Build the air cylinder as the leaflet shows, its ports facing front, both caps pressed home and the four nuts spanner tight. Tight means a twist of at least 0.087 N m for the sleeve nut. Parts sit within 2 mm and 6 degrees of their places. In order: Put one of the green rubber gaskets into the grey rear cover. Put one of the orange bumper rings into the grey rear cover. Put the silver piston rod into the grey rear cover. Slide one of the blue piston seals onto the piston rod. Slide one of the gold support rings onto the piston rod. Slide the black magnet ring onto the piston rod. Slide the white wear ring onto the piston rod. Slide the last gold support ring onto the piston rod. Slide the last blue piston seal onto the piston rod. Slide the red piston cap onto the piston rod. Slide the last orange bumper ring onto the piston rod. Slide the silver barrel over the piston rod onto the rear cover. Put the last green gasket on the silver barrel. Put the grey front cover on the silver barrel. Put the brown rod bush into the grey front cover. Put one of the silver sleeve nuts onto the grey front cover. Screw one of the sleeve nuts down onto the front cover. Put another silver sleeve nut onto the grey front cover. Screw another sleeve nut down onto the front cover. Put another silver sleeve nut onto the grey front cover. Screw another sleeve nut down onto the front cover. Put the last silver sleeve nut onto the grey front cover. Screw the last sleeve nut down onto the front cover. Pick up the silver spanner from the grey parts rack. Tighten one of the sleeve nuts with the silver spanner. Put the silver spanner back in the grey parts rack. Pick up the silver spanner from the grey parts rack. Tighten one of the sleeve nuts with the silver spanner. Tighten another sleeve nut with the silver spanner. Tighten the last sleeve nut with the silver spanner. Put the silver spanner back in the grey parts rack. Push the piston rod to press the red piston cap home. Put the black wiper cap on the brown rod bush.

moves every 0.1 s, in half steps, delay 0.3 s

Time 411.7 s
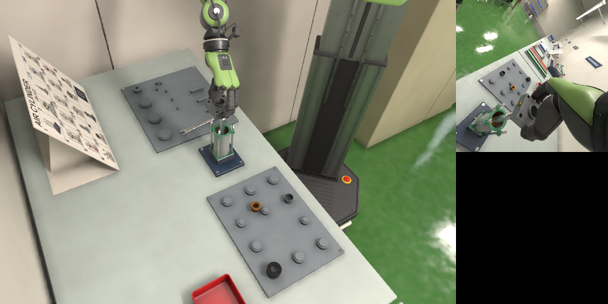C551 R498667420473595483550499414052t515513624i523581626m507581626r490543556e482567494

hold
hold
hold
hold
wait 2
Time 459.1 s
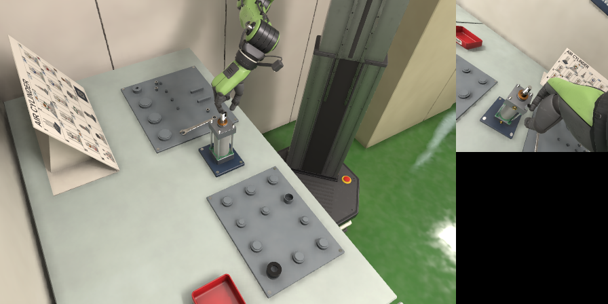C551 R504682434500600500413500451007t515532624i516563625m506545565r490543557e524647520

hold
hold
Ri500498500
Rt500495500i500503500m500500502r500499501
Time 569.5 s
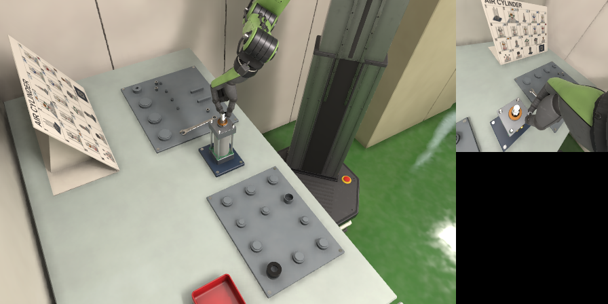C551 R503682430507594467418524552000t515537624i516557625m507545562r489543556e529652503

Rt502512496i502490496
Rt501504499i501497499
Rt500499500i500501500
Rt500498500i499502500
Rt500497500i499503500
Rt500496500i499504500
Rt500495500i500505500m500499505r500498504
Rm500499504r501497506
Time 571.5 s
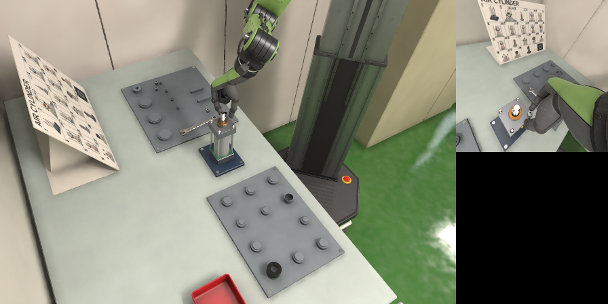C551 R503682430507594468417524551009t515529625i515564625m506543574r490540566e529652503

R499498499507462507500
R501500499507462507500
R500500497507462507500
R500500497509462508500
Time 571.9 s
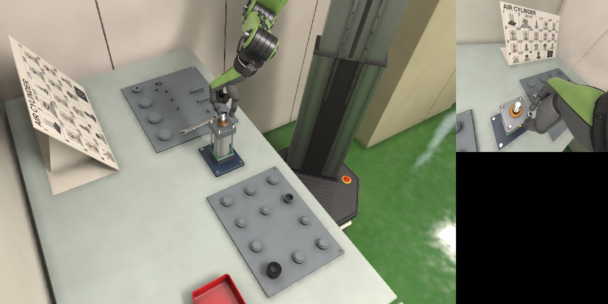C551 R503682430511596474407519531009t515529625i515564625m506543574r490540566e527651506

R500498497509462508500
R503498497509462508500
R503500497509462508500
R501500499510462509500
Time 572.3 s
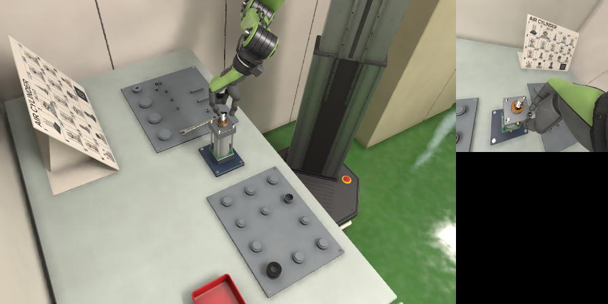C551 R502682430511598482401513508009t515529625i515564625m506543574r490540566e526651509

R501500499509464511500
R503500497509464511500
R503500497509464511500
R503500497509464511500
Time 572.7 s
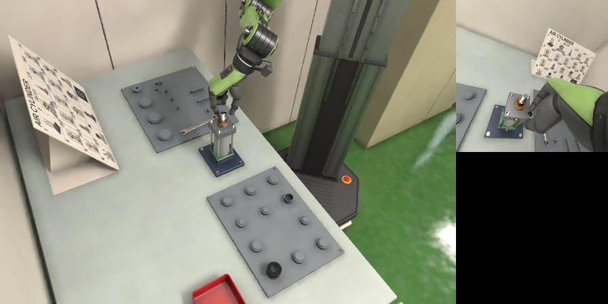C551 R503682430508599493403506478009t515529625i515564625m506543574r490540566e525649512

R503500497508470510500
R501500499505478507500
R501500499502488504500
R501500499501496501500
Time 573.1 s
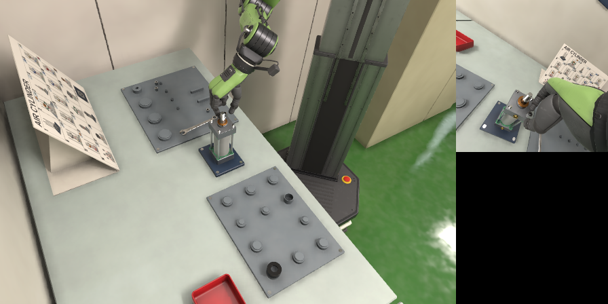C551 R503682430501600501411502455009t515529625i515564625m506543574r490540566e525649514

hold
hold
Rt500505500i500496500
hold
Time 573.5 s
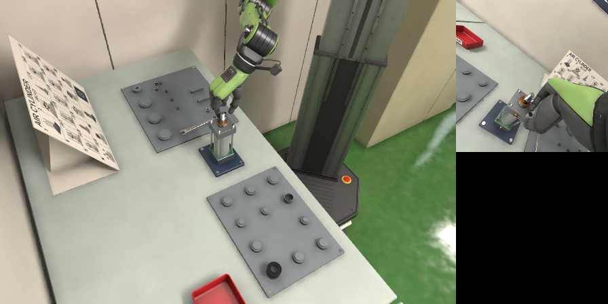C551 R503682430500600502413501450009t515529625i515564625m506543574r490540566e525649514

Rt500505500i500495500
Rt500505500i501495500
Rt500505500i501495500
Rt500505500i500499500
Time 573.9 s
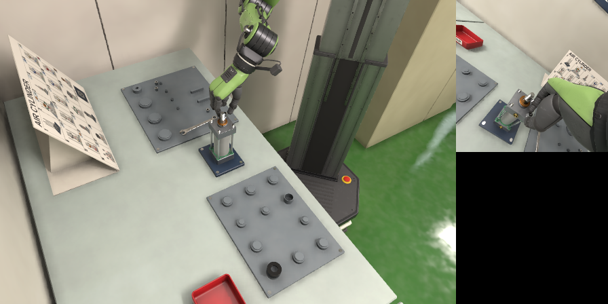C551 R503682430500600502413501450003t515534625i516560625m506543574r490540566e525649514

Rt500503499i500496499
Rt500508497i501491497m500500498r500500498
R500500500t501512495i502486495m500500497r500500497
Rt501512495m500500497
R500500500500502500500t502513495i503486495m500500497r500500497
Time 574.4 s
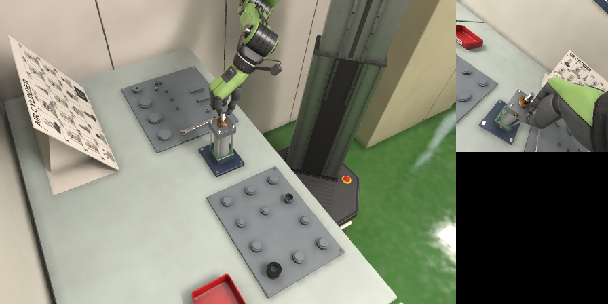C551 R503682430500600502413501450000t515537625i516558626m506543574r490540565e525649514

R500500500497508497500m500500497r500500497
R500500500494516495500m500500497
R499500501494526492500m500500497r500501497
R499502501492534490500
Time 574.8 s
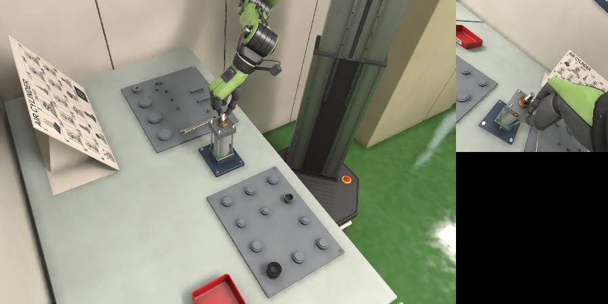C551 R502682430500600502412501452000t515537624i517557626m506544569r490541561e525649514

R499502501491538489500m500500497r500501497
R500502503491538489500
R500500503491536489500i501487495m500500497r500501498
R500500503492536490500
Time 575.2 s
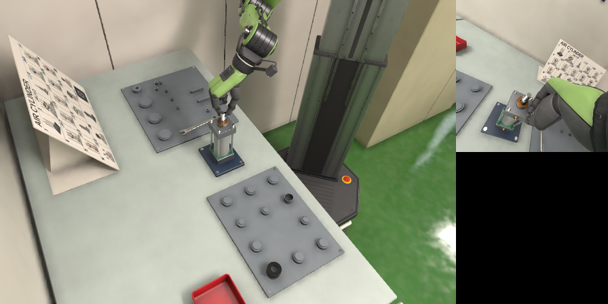C551 R502682430507600495404505473000t514537624i518557626m507544566r490542558e525649512

R500502503492538490500
R502502504491538492500t504513496m500501499r500501500
R503500503491538492500
R503500503491538492500
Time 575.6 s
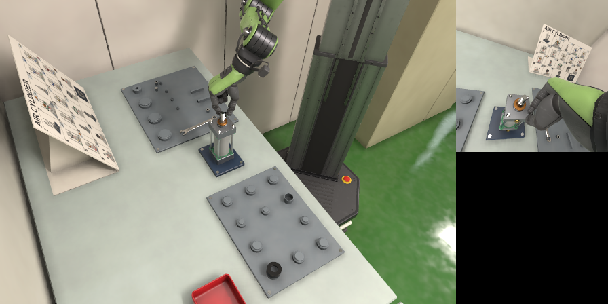C551 R502682430511598486401511499000t514537624i517557626m507544563r490543556e526650510

R501502501493538493500
R503502503493538493500
R504500501493538493500
R504500501493538493500
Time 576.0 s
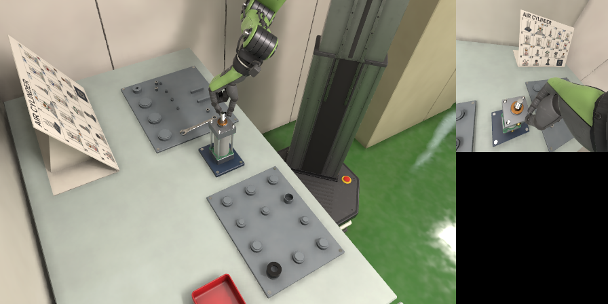C551 R502682430511596476405517525000t516537624i517557625m507545563r490543556e527651507

R503500500494532495500
R503500500496524496500t502511497i501490497
Rt501504499i500497499
R503500500499504499500t500499500i500501500
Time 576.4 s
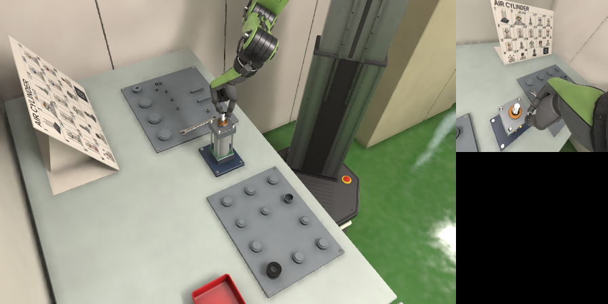C551 R503682430508595469414522546000t516537624i517557625m507545563r490543556e528652505

Rt500498500i500502500
Rt500497500i500503500
Rt500496500i500503500
Rt500496500i499504500m500499505r500498504
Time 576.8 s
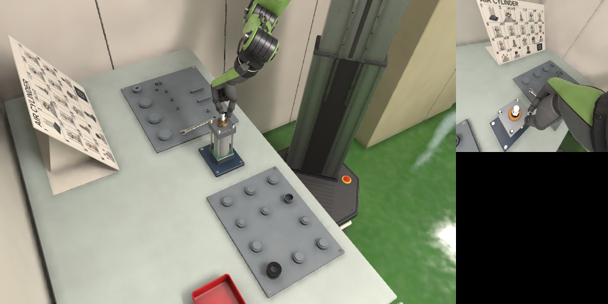C551 R503682430507594467419524553002t516535625i517559626m507545563r490543556e529652503

Rm500499504r500499505
Ri499501500m500499508r500499505
Rr500499505
R500500500500498500500m500501504r500499504
